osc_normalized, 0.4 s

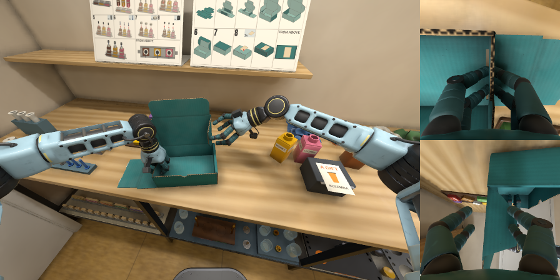R 545 -30 154, 17 80 -57, -99 13 -11, 58, tips 18 -37 131, 19 37 131, -19 42 131, -19 -37 131. L 471 203 16, 1 0 -100, -6 100 0, 0, tips 19 5 129, 19 -6 129, -19 -3 130, -19 9 130. Base. Head 0 43. Camera 132 -2 498, 73 0 -68, 0 -100 0

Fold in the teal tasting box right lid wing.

[0.013, 0.055, 0.010, 0.000, 0.000, 0.000, -0.04, 0.000, 0.000, 0.000, 0.000, 0.000, 0.000, 0.000, -0.022, 0.001, 0.000, 0.000, 0.000, 0.000, 0.002, 0.000, 0.000, 0.000, 0.000, 1.00, 0.000, 0.000, 0.000, 0.000, 0.000, 0.000, 0.000, 0.000, 0.000, 0.000, 0.000, 0.000, 0.000, 0.000, 0.000, 0.000, 0.000]
